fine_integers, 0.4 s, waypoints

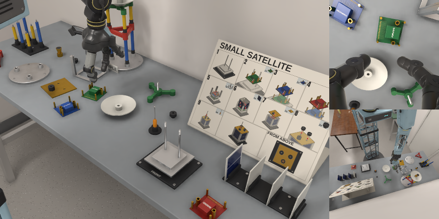R 606 53 121, 3 9 -100, 100 6 3, 48, tips 0 -37 176, 30 123 159, 0 34 178, -30 123 159. Base. Camera -328 -623 774, 74 33 -59, 41 -91 0
60569,5317,12066,-21153,-22606,-1302,4783,0,-3691,17575,3034,12307,15852,0,3421,17782,-3034,12305,15854,0,0,0

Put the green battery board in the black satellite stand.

62636,9290,6119,-22375,-21371,-1475,4745,0,-3727,17598,3034,12525,15637,0,3434,17775,-3034,12524,15638,2,0,0
